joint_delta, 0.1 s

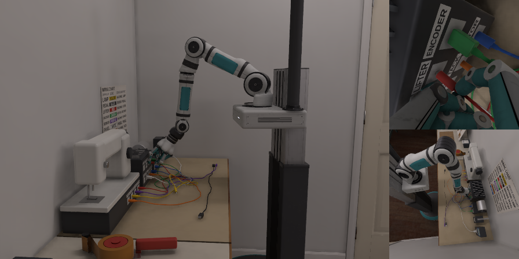R joints 19 53 121 -24 -31 -140, 577 -125 101, 60 1 -80, -66 57 -48, 24, tips 0 24 114, 11 1 130, -16 -19 81, -4 11 130, -28 -9 147. Torso joints 814. Base. Camera 383 1657 561, -1 -99 -15, -100 1 0

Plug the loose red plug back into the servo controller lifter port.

R525523491440418489485t500504493i490500493m503502512r505492493l503500499 B500500500
